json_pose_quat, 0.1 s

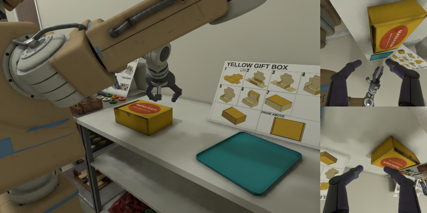R 415 -178 970, 55 33 -77, -52 86 0, 49, tips 0 -33 146, 0 32 147. L 379 93 971, 12 -77 -63, 98 -2 21, 58, tips 0 37 146, 0 -37 147. Base. Camera -102 -608 1178, 71 62 -33, 65 -76 -3
{"right": {"position": [0.415, -0.178, 0.970], "rotation": [0.328, -0.252, 0.906, 0.091], "gripper": 0.049, "thumb": [0.000, -0.033, 0.146], "index": [0.000, 0.032, 0.147]}, "left": {"position": [0.379, 0.093, 0.971], "rotation": [0.361, 0.675, 0.599, -0.234], "gripper": 0.058, "thumb": [0.000, 0.037, 0.146], "index": [0.000, -0.037, 0.147]}, "base": [0.000, 0.000, 0.000]}

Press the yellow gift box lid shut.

{"done": true}
